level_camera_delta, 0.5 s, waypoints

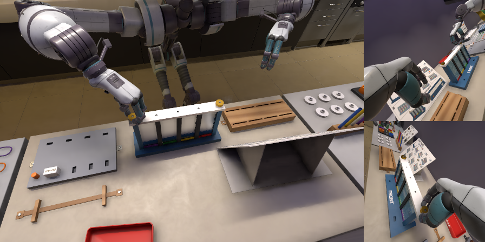R -156 472 410, 2 100 0, 87 -2 -50, 21, tips 20 36 153, 30 77 154, 6 77 154. L 349 426 651, -17 89 -42, 34 45 83, 31, tips 21 -32 153, 30 -83 155, 6 -84 155. Camera 669, 2 78 63, 100 -2 0

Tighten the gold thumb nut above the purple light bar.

R502500499498586500485t504513497i500491497m500496499 L500500500500500500500t500500500i500500500m500500500
